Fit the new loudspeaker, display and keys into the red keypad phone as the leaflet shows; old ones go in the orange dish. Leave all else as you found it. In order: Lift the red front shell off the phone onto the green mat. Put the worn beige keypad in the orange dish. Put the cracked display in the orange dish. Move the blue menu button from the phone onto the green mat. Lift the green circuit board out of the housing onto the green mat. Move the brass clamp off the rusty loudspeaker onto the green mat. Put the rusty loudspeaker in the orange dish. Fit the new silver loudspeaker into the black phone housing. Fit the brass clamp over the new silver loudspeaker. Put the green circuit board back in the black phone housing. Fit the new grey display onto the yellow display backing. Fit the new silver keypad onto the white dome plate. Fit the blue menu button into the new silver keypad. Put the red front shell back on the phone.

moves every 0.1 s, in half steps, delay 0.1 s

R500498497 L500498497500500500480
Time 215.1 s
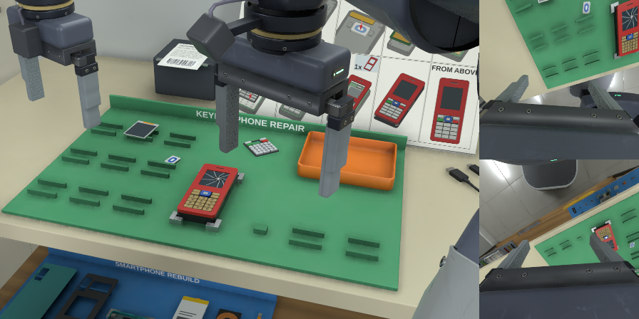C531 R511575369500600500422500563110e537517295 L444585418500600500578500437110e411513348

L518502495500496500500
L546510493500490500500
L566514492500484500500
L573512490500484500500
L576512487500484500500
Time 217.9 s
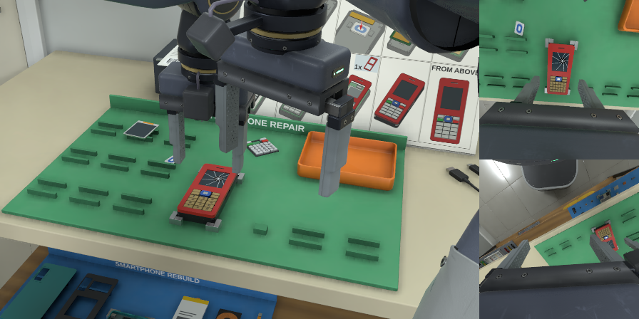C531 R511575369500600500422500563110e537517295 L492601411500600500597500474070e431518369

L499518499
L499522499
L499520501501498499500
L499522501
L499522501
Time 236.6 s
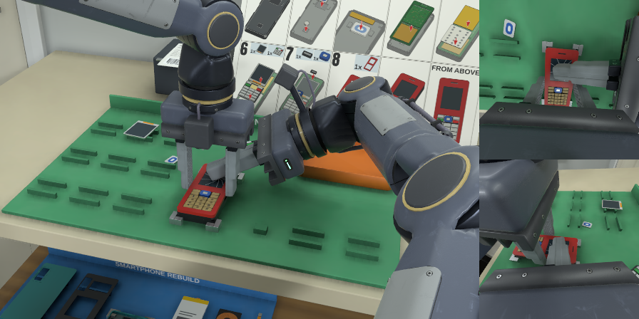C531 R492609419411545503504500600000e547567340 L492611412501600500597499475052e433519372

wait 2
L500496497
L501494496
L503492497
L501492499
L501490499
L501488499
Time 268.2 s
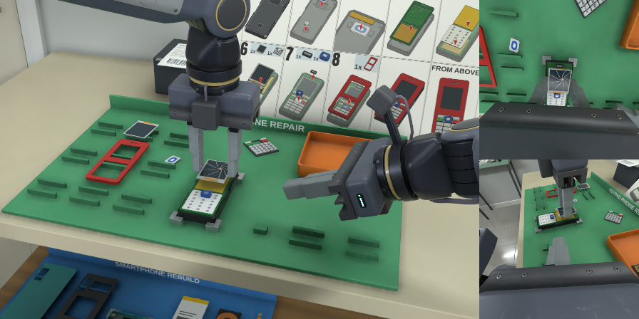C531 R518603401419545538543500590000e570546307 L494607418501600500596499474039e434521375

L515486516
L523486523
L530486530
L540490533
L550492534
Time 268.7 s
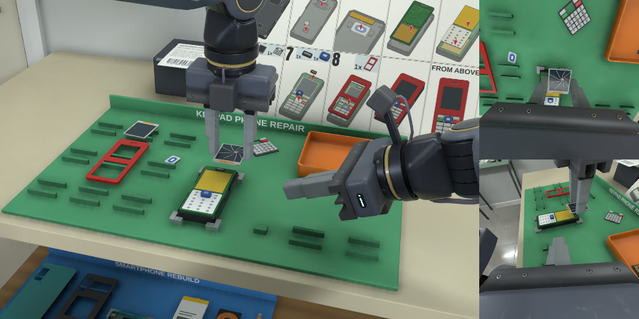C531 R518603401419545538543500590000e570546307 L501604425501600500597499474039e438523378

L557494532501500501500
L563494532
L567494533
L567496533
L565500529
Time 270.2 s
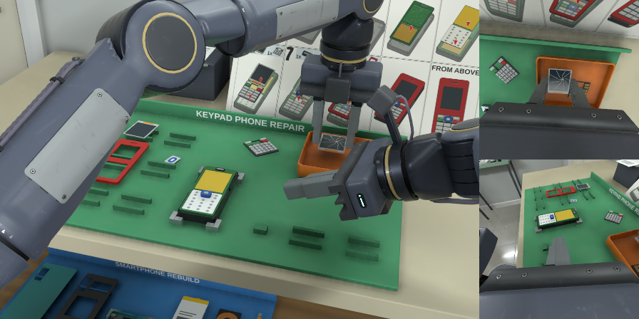C531 R518603401419545538543500590000e570546307 L539609441500600500597500475039e478553391

L500516500
L499516499
L500514500
L500508500
hold
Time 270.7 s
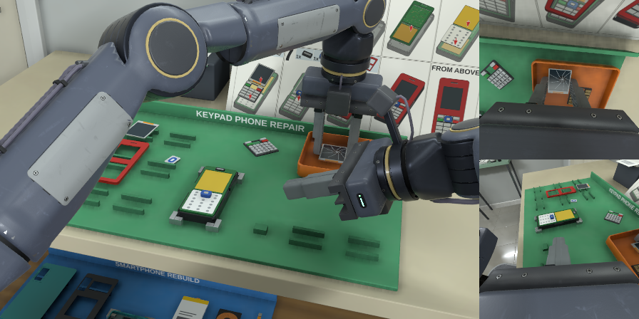C531 R518603401419545538543500590000e570546307 L539614442500600500597500475039e479555391

hold
L497498497500500500515
L497498497500500500505
hold
hold
L499498499500500500496
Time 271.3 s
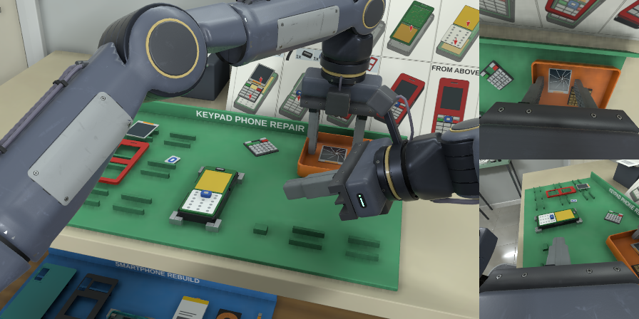C531 R518603401419545538543500590000e570546307 L539614442500600500597500475054e479555392

hold
hold
L500500497500500500496
L500498497
L498492496500500500496
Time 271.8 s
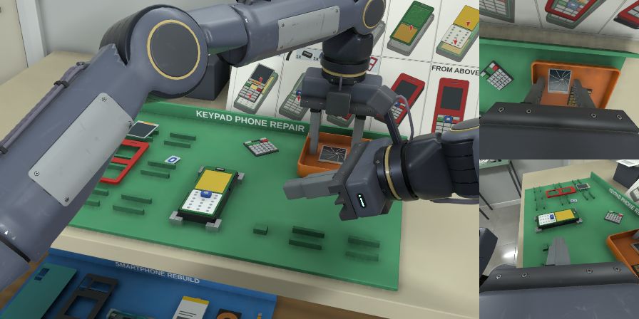C531 R518603401419545538543500590000e570546307 L539614442500600500597500475050e479555392

L497482497500500500496
L497472497
L498466496
L498476496
hold
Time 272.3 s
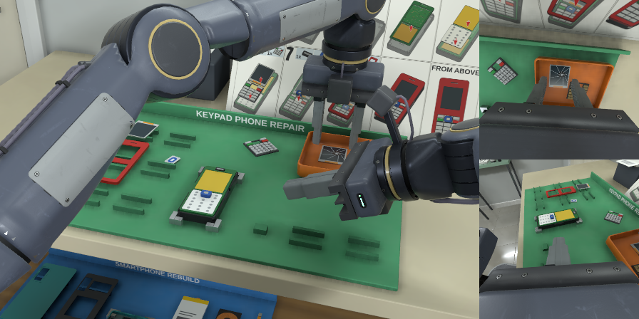C531 R518603401419545538543500590000e570546307 L539608442500600500597500475044e479555391

L499498499
hold
hold
hold
L497496497501500499496
L494492497
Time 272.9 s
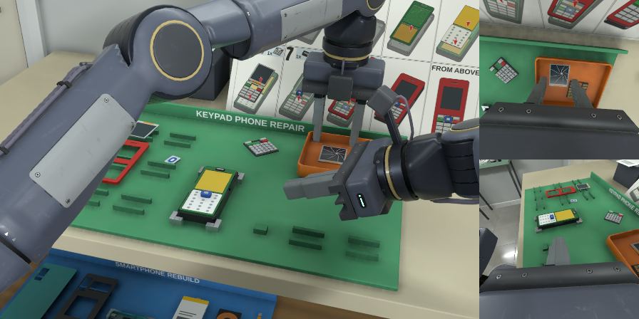C531 R518603401419545538543500590000e570546307 L539608442500600500597500475044e480555391

L488488495500500500496
L484486491500500500505
L476484484500500500505
L468484479
L458486475e448456499
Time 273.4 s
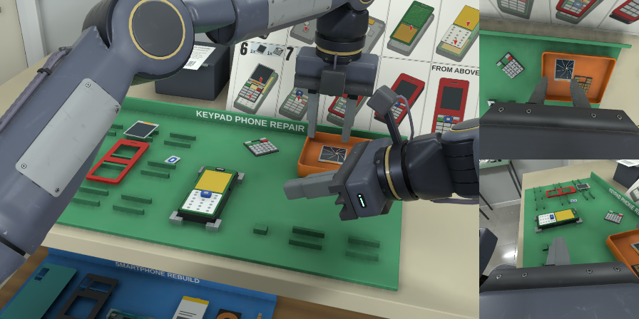C531 R518603401419545538543500590000e570546307 L535605440500600500597500475039e475549390

L449490473500500500496
L440492468
L431492460500500500496
L425492455
L425494452500500500497
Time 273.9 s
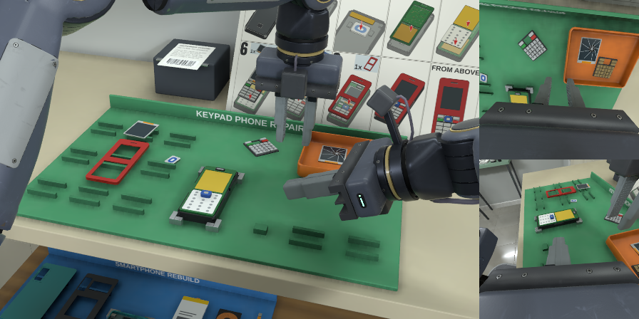C531 R518603401419545538543500590000e570546307 L520603431500600501597500475027e458535387

L424498450
L428502449
L433506448
L442508451
L447510455
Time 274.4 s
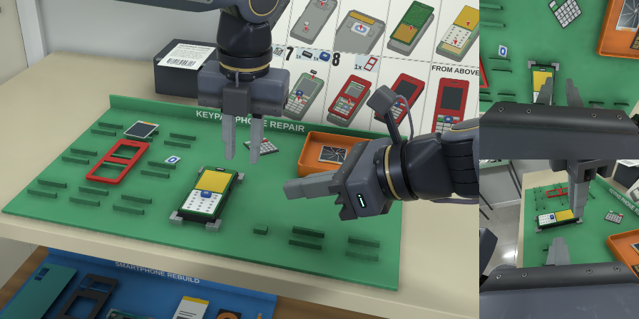C531 R518603401419545538543500590000e570546307 L502604419500600501597500475024e440523378

L454510461
L464512468
L473512473
L483512480
L489512485
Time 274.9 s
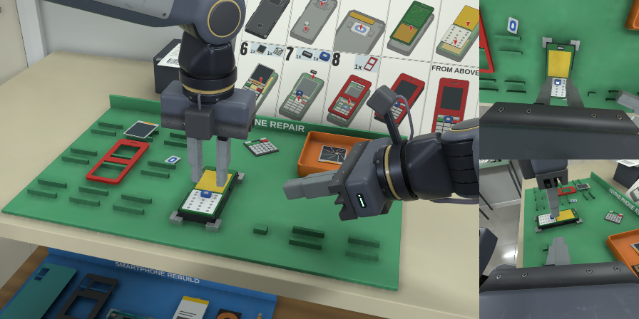C531 R518603401419545538543500590000e570546307 L492607410500600501597500475024e431518371

L495512490
L497510495
hold
hold
hold
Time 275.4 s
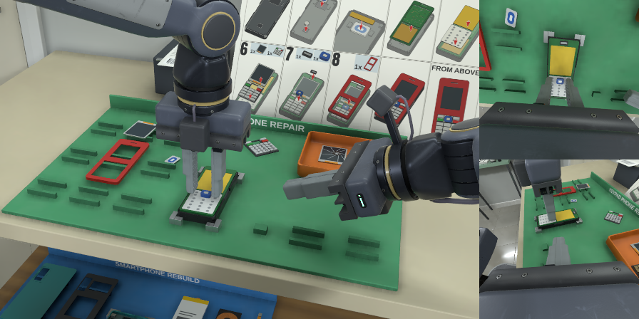C531 R518603401419545538543500590000e570546307 L491610409500600501597500475024e431518370

L501500499500502500497
hold
L501502499499500499507
L500502497
L500502497
hold
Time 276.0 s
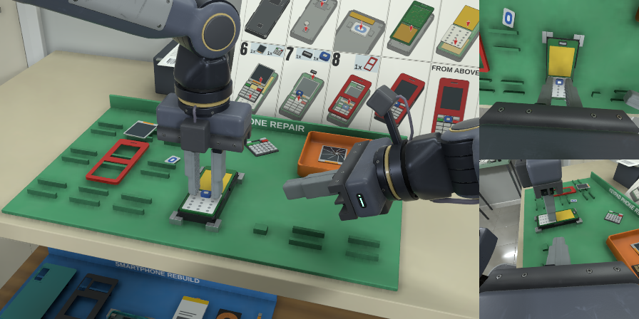C531 R518603401419545538543500590000e570546307 L491610409500600500597499474021e431519371

hold
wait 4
L500500497501500501500
hold
hold
hold
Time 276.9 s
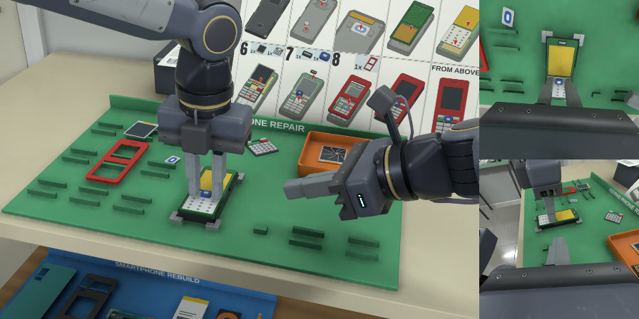C531 R518603401419545538543500590000e570546307 L491611408500600500597500474021e431519371

L499498499500500500497
hold
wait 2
L501498499500500500497
hold
L500500497500500500497
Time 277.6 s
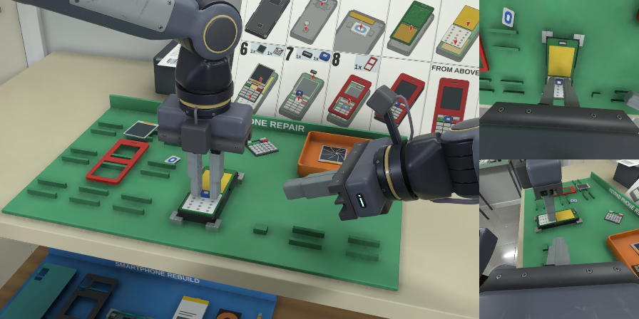C531 R518603401419545538543500590000e570546307 L492611409500600500597500474015e431519371

hold
L499498499500500500497
hold
L499500499501500499497
L500500497
L500498497500500500500
hold
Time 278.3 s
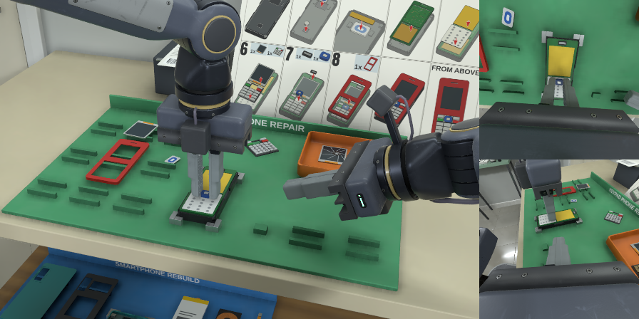C531 R518603401419545538543500590000e570546307 L491611408500600501597500474014e431518371

L499498499500500500497
hold
L499496499
L499494499
L500494497
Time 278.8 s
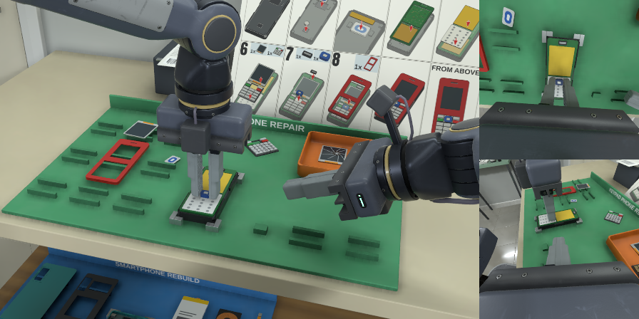C531 R518603401419545538543500590000e570546307 L491610409500600500597500474014e431518371

L500494497
L501494499
hold
hold
hold
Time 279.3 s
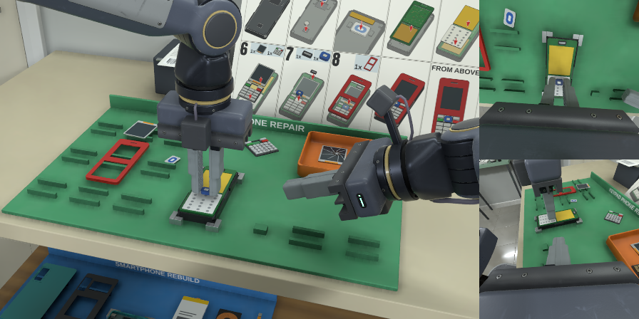C531 R518603401419545538543500590000e570546307 L492609409500600500597500474014e431518370

L497494497
L494490500
L488488505
L478490510
L470492516
L464496519
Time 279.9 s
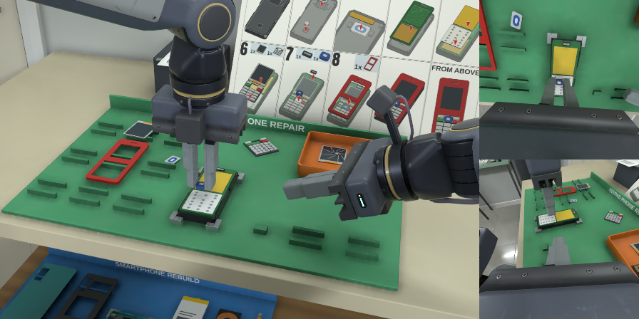C531 R518603401419545538543500590000e570546307 L489607410500600500597500474014e429518369

L466502520
L468508517
L474514514
L481518510
L488520505
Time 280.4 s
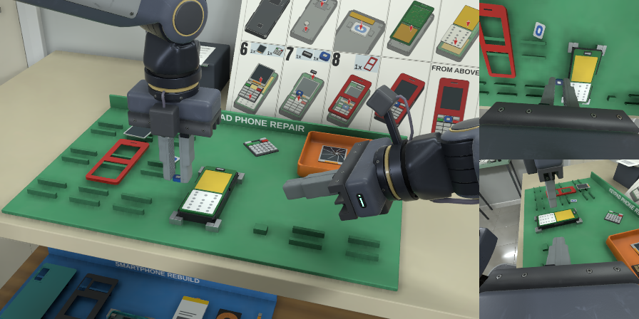C531 R518603401419545538543500590000e570546307 L481609415500600500597500474014e426518369

L493522502
L496518502
L497512500
hold
L500500497
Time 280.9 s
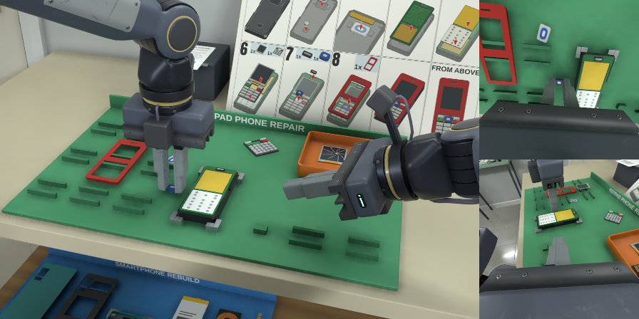C531 R518603401419545538543500590000e570546307 L479614416500600500597500474014e427519370

L500500497
hold
hold
L499500499
hold
L499502501
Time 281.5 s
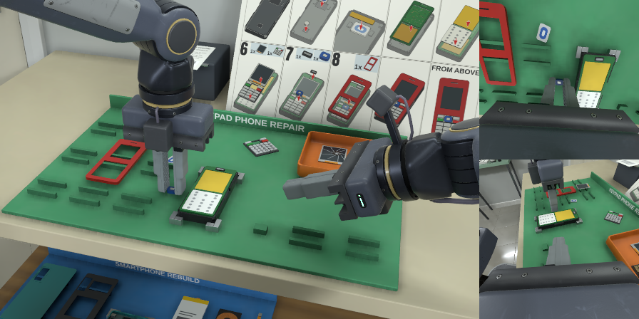C531 R518603401419545538543500590000e570546307 L479615416500600500597500474014e427519370

L500502500
hold
hold
L499500499500500500508
hold
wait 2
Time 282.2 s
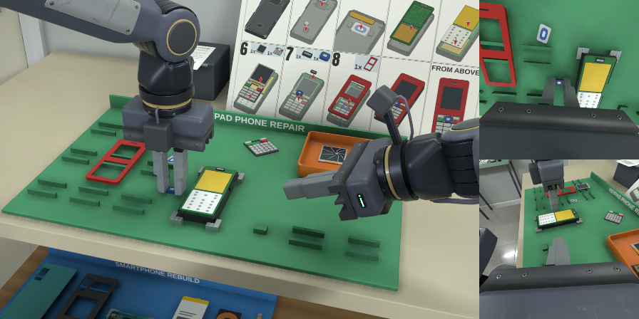C531 R518603401419545538543500590000e570546307 L479615416500600500597500474021e427519371

hold
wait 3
L500494497
L500486497
L501476499
L500466500
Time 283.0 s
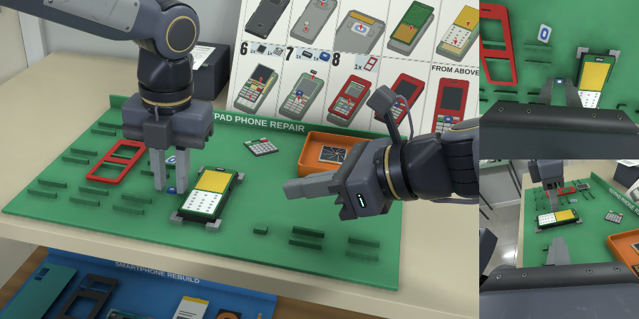C531 R518603401419545538543500590000e570546307 L479613416500600500597500474022e426519370

L500468500
hold
hold
hold
L504496496500500500535
L510492495
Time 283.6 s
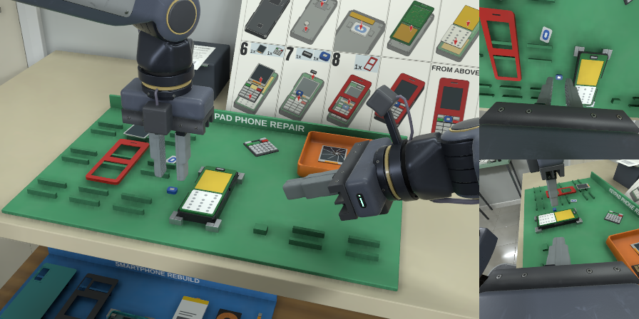C531 R518603401419545538543500590000e570546307 L479609417500600500597500474022e426518369

L518490495
L524490492
L531492490
L535496488
L535500488
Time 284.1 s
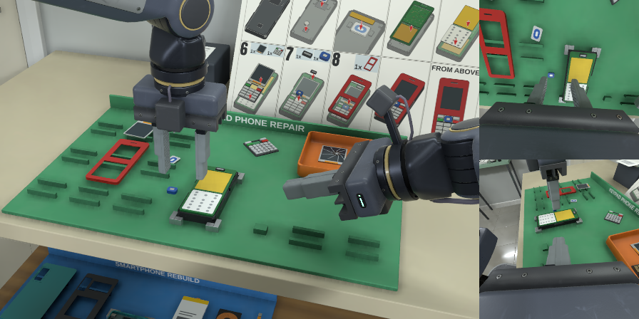C531 R518603401419545538543500590000e570546307 L484607415500600500597500474050e428518369

L530502487
L525506487
L516506491
L509506492
L505506494
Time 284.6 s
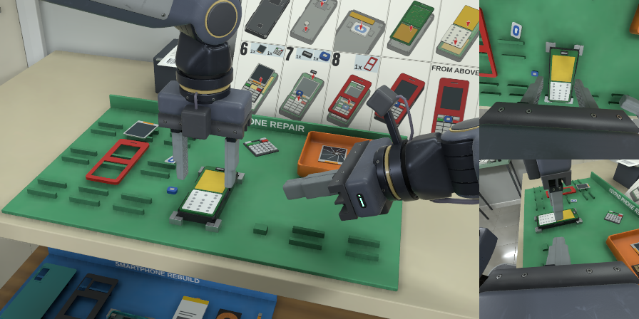C531 R518603401419545538543500590000e570546307 L492608413500600500597500474057e432519372

L503504497
hold
hold
hold
L499502499500500500503
L499506499
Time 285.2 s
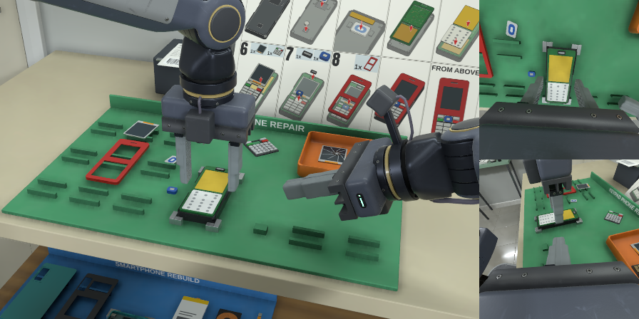C531 R518603401419545538543500590000e570546307 L492609412500600500597500474057e432519372

L497508497
L499508499
L499508499501500501503
L499508499501500501503e499504510
L500504497500500500497
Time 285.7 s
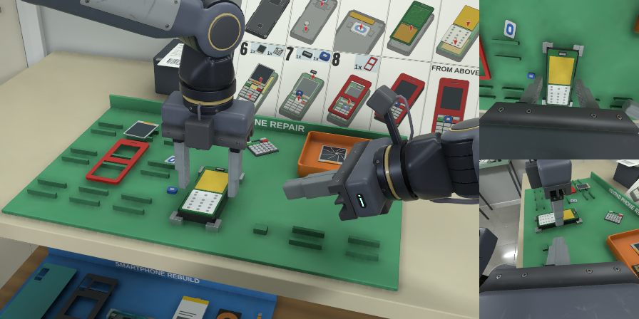C531 R518603401419545538543500590000e570546307 L492612412499600500597501474060e433520373

L499502499
hold
hold
L500498497501500499497
hold
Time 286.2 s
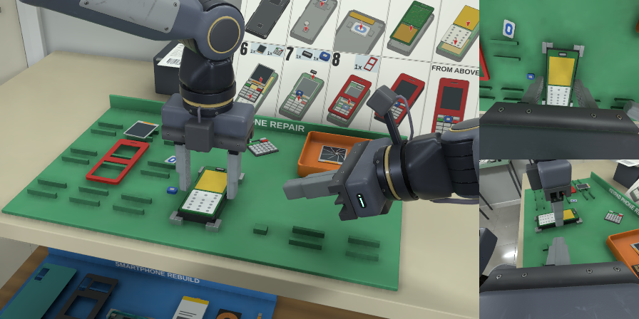C531 R518603401419545538543500590000e570546307 L492612412500600500597500474056e433520374

hold
hold
L499498499500500500494
hold
L499498499500500500494
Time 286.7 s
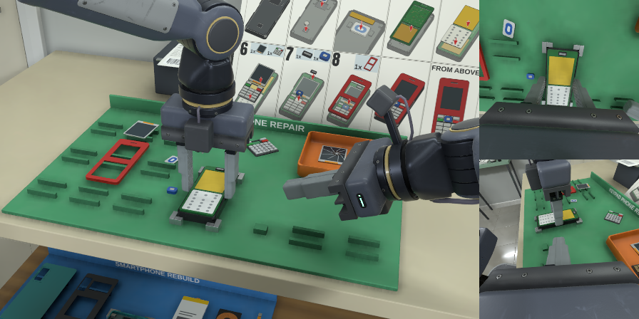C531 R518603401419545538543500590000e570546307 L492612412500600501597500474050e432520373

hold
L499500499500500500494
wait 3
L499498499
hold
L499496499
L499494499
L499492499
hold
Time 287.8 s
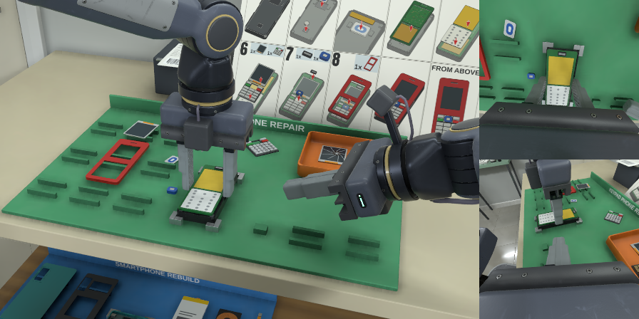C531 R518603401419545538543500590000e570546307 L492611412500600500597500474047e432520373

hold
hold
L500494497
L497492497
L494490497
L491492498
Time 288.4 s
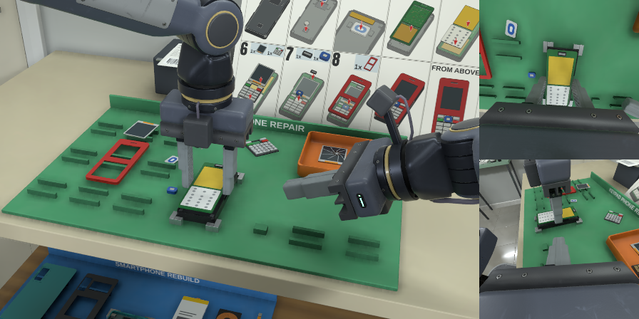C531 R518603401419545538543500590000e570546307 L492610412500600500597500474047e432519373

L487490496
L481490494
L474490493
L470492492
L467494492
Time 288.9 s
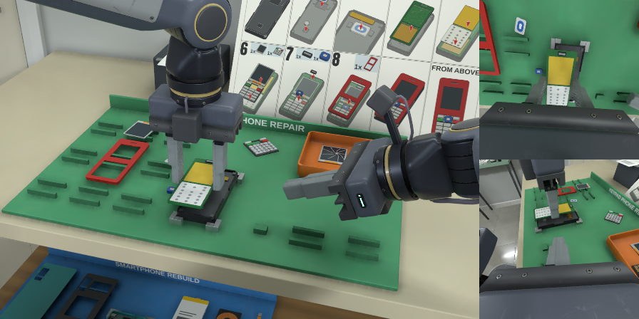C531 R518603401419545538543500590000e570546307 L488608412500600501597500474047e428518370

L463496491
L461498489
L460500491
L458502490
L461504489
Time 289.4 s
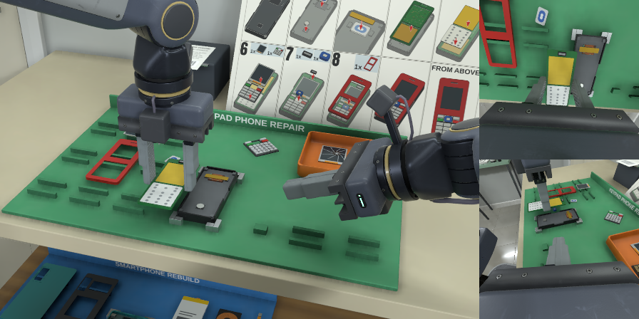C531 R518603401419545538543500590000e570546307 L478608410500600500597500474047e422516365

L465504491
L470504492
L473506494
L478508494
L486508495
